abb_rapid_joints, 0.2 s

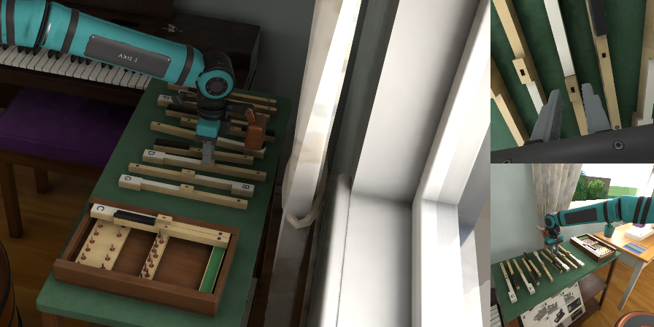R joints 1 16 93 0 70 18, 804 -16 51, 0 0 -100, 33 94 0, 24. Camera 578 -1300 1137, 18 74 -65, 98 -17 9
MoveAbsJ [1.3,16.1,93.4,0.0,70.4,18.0], vmax, fine, tool0;
g_MoveTo 24.5;

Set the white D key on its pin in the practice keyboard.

MoveAbsJ [1.2,16.5,94.3,0.0,69.1,18.0], vmax, fine, tool0;
